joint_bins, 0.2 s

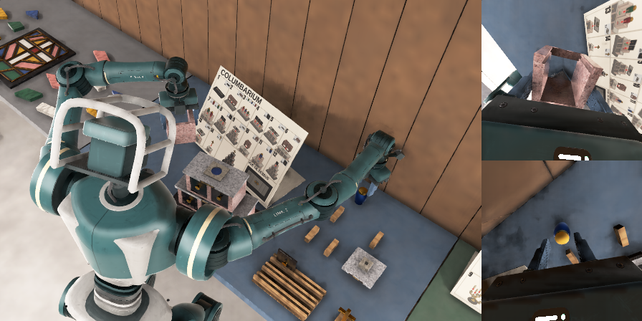R joints 89 41 -88 26 -91 90 -160, 581 -515 85, 0 0 -100, -57 -82 0, 47. L joints 108 28 -88 96 -73 98 -73, 439 86 229, 0 0 -100, 61 -80 0, 88. Torso joints 344. Base. Camera -486 -507 1308, 61 25 -75, 42 -91 4

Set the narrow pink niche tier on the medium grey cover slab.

127 128 128 128 128 127 128 109 136 124 128 125 136 131 158 181 129 128 128 128
